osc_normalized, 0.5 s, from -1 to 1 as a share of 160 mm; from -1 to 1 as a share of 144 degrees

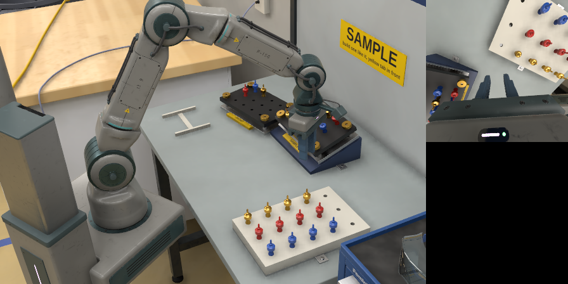R 403 -354 938, 0 0 -100, -100 -2 0, 29. Base. Camera -668 -939 1782, 64 53 -55, 60 -80 -7

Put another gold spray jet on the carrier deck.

[-0.341, -0.205, -0.262, 0.001, -0.001, 0.004, 0.48, 0.000, 0.000, 0.000]
